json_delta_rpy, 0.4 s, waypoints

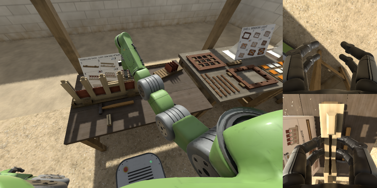R 671 -60 950, 1 -1 -100, -100 -3 -1, 21, tips 19 -16 146, 18 21 146, -18 19 146, -18 -18 145. L 243 692 674, 5 14 -99, 70 70 13, 50, tips 18 33 147, 18 -33 146, -18 -33 146, -18 33 147. Base. Head -14 53. Camera 106 -15 1462, 59 -15 -80, -24 -97 0

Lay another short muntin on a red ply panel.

{"right": {"position": {"x": 0.0, "y": 0.0, "z": -40.0}, "rotation": {"roll": 0.5, "pitch": -0.1, "yaw": -0.1}, "grip": 0.05, "thumb": {"thumb_x": -0.2, "thumb_y": 32.9, "thumb_z": -18.7}, "index": {"index_x": 0.0, "index_y": -45.1, "index_z": -27.7}, "middle": {"middle_x": 0.0, "middle_y": -44.0, "middle_z": -27.5}, "ring": {"ring_x": 0.0, "ring_y": 41.7, "ring_z": -26.4}}, "left": {"position": {"x": 0.0, "y": 0.3, "z": -0.5}, "thumb": {"thumb_x": 0.0, "thumb_y": -0.1, "thumb_z": 0.0}, "index": {"index_x": 0.0, "index_y": -0.1, "index_z": -0.1}, "middle": {"middle_x": 0.0, "middle_y": -0.2, "middle_z": 0.0}, "ring": {"ring_x": 0.0, "ring_y": 0.4, "ring_z": 0.0}}, "base": {"forward": 0.1, "left": -0.1, "turn_left": 0.0}}
